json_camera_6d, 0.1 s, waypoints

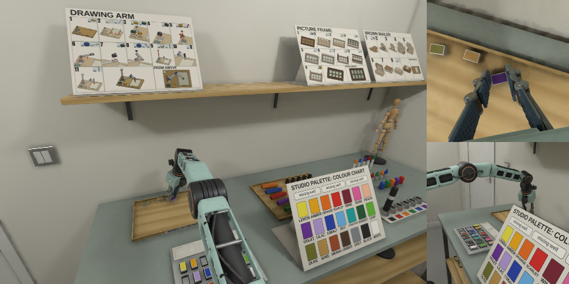R -212 275 969, -30 76 58, 62 -31 73, 29. Base. Camera 667, 0 -92 -39
{"arm": {"position": [-0.212, 0.275, 0.969], "rotation": [-0.730, -0.570, 0.377, 0.615, -0.308, 0.725], "gripper": 0.029}, "base": [0.000, 0.000, 0.000]}

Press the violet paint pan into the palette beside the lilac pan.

{"arm": {"position": [-0.211, 0.265, 0.960], "rotation": [-0.731, -0.563, 0.384, 0.618, -0.308, 0.724], "gripper": 0.019}, "base": [0.001, 0.000, 0.000]}
